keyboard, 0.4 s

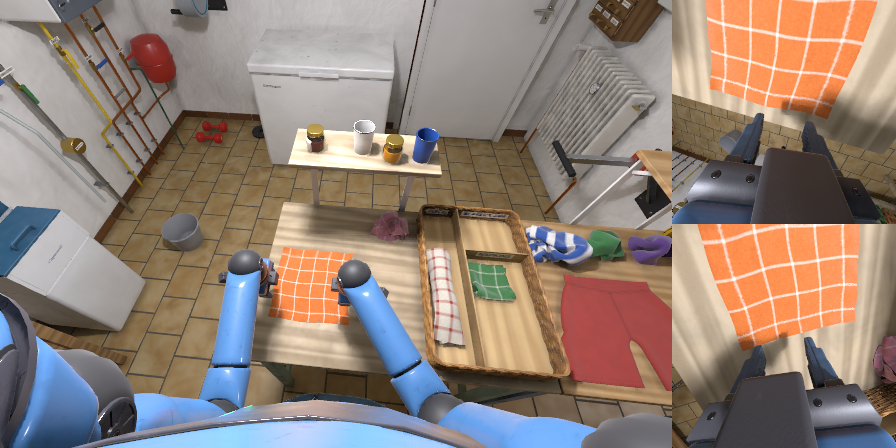R 28 829 346, -6 97 23, 9 -22 97, 56. L -203 829 371, 4 98 21, -9 22 -97, 56. Base. Head 6 54. Camera 917, 0 81 58, 100 0 0

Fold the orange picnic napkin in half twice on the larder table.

R> d1 f15 w43 k11 e1 l2 L> d2 f16 w41 k10 j2
